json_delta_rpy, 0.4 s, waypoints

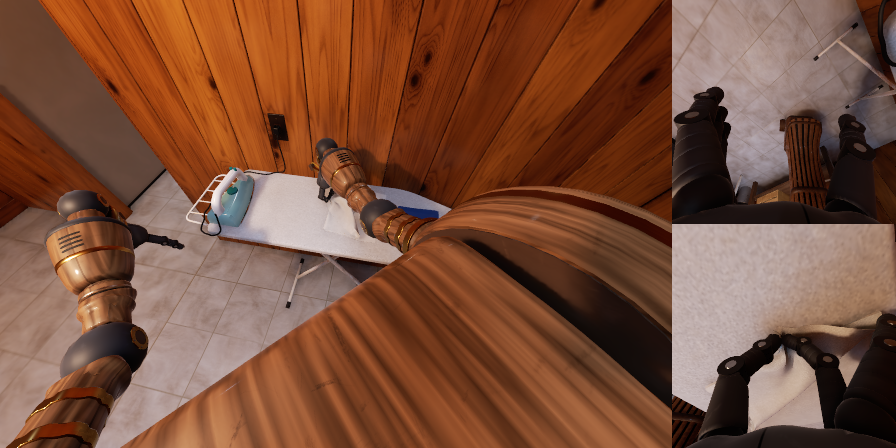R 672 -382 898, 1 0 -100, 31 -95 0, 0, tips 0 -12 146, 23 99 132, 0 4 147, -23 99 132. L 699 237 975, 0 0 -100, 0 -100 0, 126, tips 0 76 145, 23 -74 147, 0 -74 147, -23 -74 147. Camera 111 -41 1584, 50 -34 -80, -56 -83 0

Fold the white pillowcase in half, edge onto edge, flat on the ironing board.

{"right": {"position": {"x": -1.0, "y": -1.5, "z": -7.5}, "rotation": {"roll": -0.1, "pitch": 0.2, "yaw": 0.0}, "thumb": {"thumb_x": 0.0, "thumb_y": 28.6, "thumb_z": -15.8}, "index": {"index_x": 0.0, "index_y": -10.6, "index_z": 8.0}, "middle": {"middle_x": 0.0, "middle_y": -38.5, "middle_z": -27.5}, "ring": {"ring_x": 0.0, "ring_y": -12.4, "ring_z": 8.0}}, "left": {"position": {"x": 0.5, "y": -0.5, "z": -0.3}}}
